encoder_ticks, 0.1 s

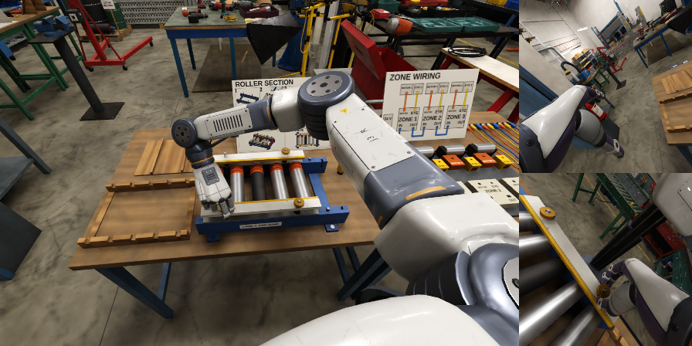R joints 91 19 -112 73 125 -95 -133, 491 -111 133, 0 0 -100, -100 -4 0, 23, tips 15 28 124, 24 67 125, 6 67 125, -10 40 61, -21 39 55. L joints 106 97 -66 129 80 -70 34, 441 395 484, 42 0 -91, -91 0 -42, 96, tips 15 12 123, 21 -106 124, 4 -106 125, -13 -107 122, -28 -104 102. Torso joints 790. Base. Camera 121 -37 652, 61 -31 -72, -45 -89 0
3082,2267,774,2883,3472,973,529,23,15,28,124,24,67,125,6,67,125,-10,40,61,-21,39,55,3255,3154,1300,3514,2963,1251,2440,96,15,12,123,21,-106,124,4,-106,125,-13,-107,122,-28,-104,102,790,0,0,2048

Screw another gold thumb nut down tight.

3076,2335,793,2918,3526,1073,716,9,16,39,122,23,61,123,6,61,123,-10,41,58,-21,40,53,3258,3151,1303,3512,2965,1245,2440,96,15,12,123,21,-106,124,4,-106,125,-13,-107,122,-28,-104,102,788,0,0,2048
